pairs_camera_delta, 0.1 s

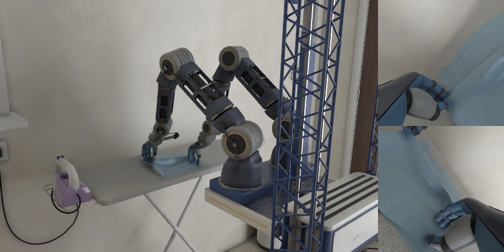R 28 172 1732, 1 97 25, -66 -19 73, 26, tips 12 20 105, 17 59 105, 3 59 105, -10 60 102. L -172 158 1668, 1 97 25, 68 18 -71, 0, tips 13 -36 102, 17 -48 104, 3 -46 105, -10 -44 102. Camera 1498, 0 -97 -25

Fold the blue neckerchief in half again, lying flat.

R: position x=+0 y=+4 z=+1 rotation rx=+0.0 ry=-0.1 rz=+0.0 grip=-1 thumb thumb_x=+0 thumb_y=+0 thumb_z=-1 index index_x=+0 index_y=+0 index_z=+0 middle middle_x=+0 middle_y=+0 middle_z=+0 ring ring_x=+0 ring_y=+0 ring_z=+0 | L: position x=+0 y=+0 z=+0 thumb thumb_x=+1 thumb_y=-5 thumb_z=-2 index index_x=+0 index_y=+3 index_z=-1 middle middle_x=+0 middle_y=+1 middle_z=-1 ring ring_x=+0 ring_y=+0 ring_z=+0
